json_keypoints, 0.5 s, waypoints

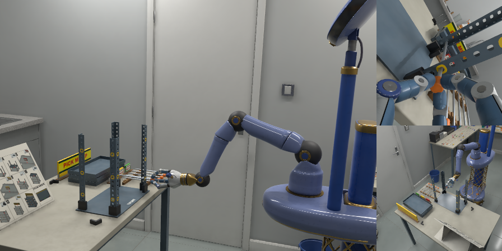R 775 3 79, 99 1 -14, 8 -87 49, 10, tips 0 -14 146, 9 5 146, -12 8 146. Base. Camera 7 1725 738, 32 -93 -20, -94 -33 3
{"arm": {"points": [655.8, 1.3, 96.3, 773.3, 15.9, 71.5, 775.8, -10.1, 86.3], "thumb": [0.0, -14.4, 145.7], "index": [8.5, 5.4, 145.8], "middle": [-12.4, 7.8, 146.1]}, "base": [0.0, 0.0, 0.000]}

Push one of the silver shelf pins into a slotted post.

{"arm": {"points": [669.0, 1.3, 98.5, 786.2, 15.8, 72.2, 788.9, -10.3, 87.3], "thumb": [0.0, 7.9, 132.6], "index": [-9.8, -3.6, 133.6], "middle": [14.7, -15.1, 121.0]}}
